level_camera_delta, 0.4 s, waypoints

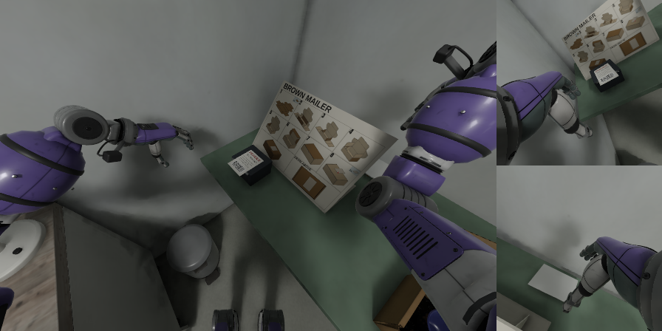R 463 272 397, -11 98 17, 76 -2 65, 96, tips 15 -12 123, 21 106 124, 4 106 126, -13 107 122. L -218 374 351, 12 99 12, -70 17 -70, 73, tips 15 -3 124, 21 -91 125, 4 -91 125, -12 -91 122. Base. Head 0 51. Camera 1370, 0 77 63, 100 0 0

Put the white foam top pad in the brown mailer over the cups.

R548600514500503504500t500501500i500499501m500500500r500499500 L500500500500500500501t500500500i500500500m500500500r500500500
